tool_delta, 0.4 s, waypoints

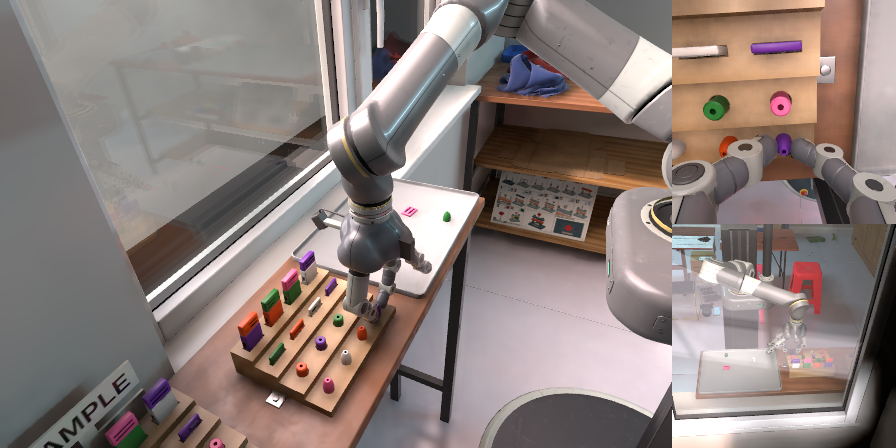R 23 511 521, 1 100 2, 59 -3 81, 10, tips 0 -18 176, 30 116 164, 0 16 178, -30 114 166. Camera 552, -5 56 83, 100 8 0

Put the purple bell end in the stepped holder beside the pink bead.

R500500500500500500501t500498500i500500500m500502500r500501500
